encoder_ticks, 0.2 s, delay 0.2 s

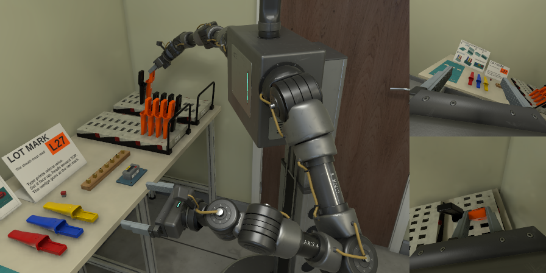R joints 0 84 -23 38 -18 20 -88, 372 -974 225, 63 -43 -64, -56 -83 0, 35. L joints -13 37 29 133 -45 -4 -111, 468 337 335, 84 -53 -7, -52 -84 16, 110. Torso joints 837. Base. Camera 419 1010 871, -14 -86 -49, -98 18 -4
2047,3006,1783,2481,1841,2274,1048,35,1896,2472,2377,3561,1533,1998,785,110,837,0,0,2048

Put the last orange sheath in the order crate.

1818,3110,1722,2567,2072,2277,1344,0,1896,2472,2377,3560,1533,1998,785,110,838,0,0,2048
